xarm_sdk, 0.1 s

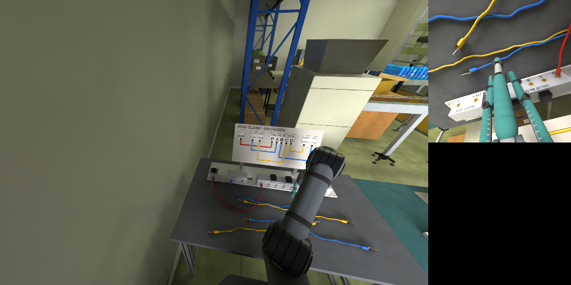R 599 -222 93, 0 0 -100, -41 91 0, 45. Base. Camera 27 183 856, 80 14 -58, 17 -99 0
arm.set_servo_cartesian([599.5, -221.8, 92.8, -180.0, -0.1, -155.8])
arm.set_gripper_position(301)
base.move(0.0, 0.0, 0.0)

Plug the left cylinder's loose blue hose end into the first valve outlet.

arm.set_servo_cartesian([599.6, -221.1, 93.1, -180.1, 0.0, -155.8])
arm.set_gripper_position(297)
base.move(0.3, -51.5, 0.0)
